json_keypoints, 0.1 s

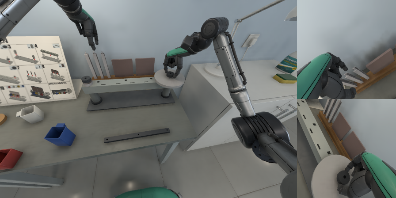R 614 -184 158, 0 -1 -100, 83 56 -1, 24, tips 16 20 125, 14 73 126, 7 45 74, -10 41 65, -22 39 59. L 733 158 247, 0 0 -100, -100 -1 0, 31, tips 15 -15 124, 15 -78 125, 6 -43 74, -10 -40 66, -21 -39 60. Base. Head -8 30. Camera 215 -12 415, 67 -12 -73, -13 -99 4
{"right": {"points": [613.8, -182.5, 278.5, 595.6, -195.7, 158.6, 631.8, -171.4, 158.4], "thumb": [16.0, 20.2, 124.7], "index": [14.3, 72.5, 125.9], "middle": [6.5, 45.0, 73.8], "ring": [-9.7, 40.8, 65.4], "little": [-21.6, 39.5, 59.3]}, "left": {"points": [733.2, 157.9, 367.2, 707.9, 157.6, 247.2, 758.6, 158.2, 247.3], "thumb": [15.1, -15.1, 124.0], "index": [15.3, -78.2, 125.4], "middle": [6.2, -43.3, 74.2], "ring": [-9.8, -40.0, 65.8], "little": [-21.4, -39.2, 59.6]}, "base": [0.0, 0.0, 0.000], "head": [-0.139, 0.524]}

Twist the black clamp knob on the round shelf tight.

{"right": {"points": [613.9, -182.4, 278.6, 596.6, -195.0, 158.7, 630.9, -172.0, 158.4], "thumb": [-0.4, 23.3, 124.7], "index": [28.6, 69.9, 125.9], "middle": [6.5, 45.0, 73.4], "ring": [-9.7, 40.8, 65.1], "little": [-21.2, 39.4, 58.6]}, "left": {"points": [733.7, 157.7, 367.2, 708.2, 157.4, 247.2, 759.1, 158.0, 247.2], "thumb": [15.3, -14.1, 124.3], "index": [15.5, -78.3, 125.1], "middle": [6.2, -43.3, 74.3], "ring": [-9.9, -39.9, 65.8], "little": [-21.1, -39.6, 59.5]}, "base": [0.1, 0.0, 0.000]}
